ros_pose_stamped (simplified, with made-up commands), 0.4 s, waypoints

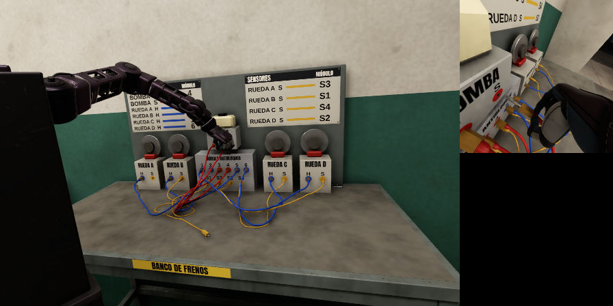R 60 -699 200, 28 -22 -94, -85 -50 -13, 0, tips 14 30 91, 16 45 92, 5 38 53, -8 36 47, -18 35 43. Base. Camera -701 -34 423, 72 -66 -22, -68 -73 -7
pose: {position: {x: 0.0597, y: -0.6989, z: 0.2005}, orientation: {x: 0.848, y: -0.498, z: 0.177, w: 0.024}}
gripper: {position: 0.0000}
thumb: {thumb_x: 0.0137, thumb_y: 0.0296, thumb_z: 0.0908}
index: {index_x: 0.0158, index_y: 0.0454, index_z: 0.0920}
middle: {middle_x: 0.0052, middle_y: 0.0381, middle_z: 0.0527}
ring: {ring_x: -0.0084, ring_y: 0.0363, ring_z: 0.0471}
little: {little_x: -0.0180, little_y: 0.0353, little_z: 0.0431}
base: {forward: 0.0000, left: 0.0000, turn_left: 0.000}

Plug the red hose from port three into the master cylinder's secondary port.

pose: {position: {x: 0.0617, y: -0.7016, z: 0.2031}, orientation: {x: 0.854, y: -0.496, z: 0.156, w: 0.014}}
thumb: {thumb_x: 0.0160, thumb_y: 0.0437, thumb_z: 0.0828}
index: {index_x: 0.0186, index_y: 0.0316, index_z: 0.0822}
middle: {middle_x: 0.0052, middle_y: 0.0373, middle_z: 0.0534}
ring: {ring_x: -0.0085, ring_y: 0.0363, ring_z: 0.0466}
little: {little_x: -0.0176, little_y: 0.0349, little_z: 0.0431}
